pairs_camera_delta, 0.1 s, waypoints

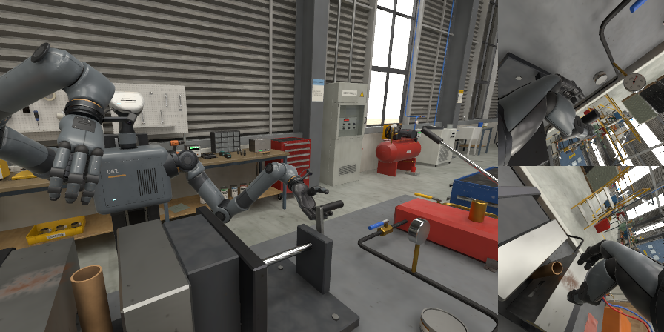R -312 43 432, -25 97 5, 56 19 -80, 58, tips 17 10 124, 27 84 125, 6 84 124, -16 84 121. L 261 125 791, 43 -4 -90, -9 -100 0, 57, tips 17 -9 124, 27 -83 125, 6 -83 125, -16 -83 121. Camera 549, -2 -98 -22

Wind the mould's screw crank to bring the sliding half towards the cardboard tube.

R: position x=-1 y=+0 z=-1 rotation rx=+0.0 ry=+0.4 rz=+0.1 grip=+1 thumb thumb_x=+0 thumb_y=+0 thumb_z=+0 index index_x=+0 index_y=+0 index_z=+0 middle middle_x=+0 middle_y=+0 middle_z=+0 ring ring_x=+0 ring_y=+0 ring_z=+0 | L: position x=-4 y=+2 z=+6 rotation rx=+0.1 ry=+0.4 rz=+0.0 grip=+1 thumb thumb_x=+0 thumb_y=-1 thumb_z=+0 index index_x=+0 index_y=+0 index_z=+0 middle middle_x=+0 middle_y=+0 middle_z=+0 ring ring_x=+0 ring_y=+0 ring_z=+0
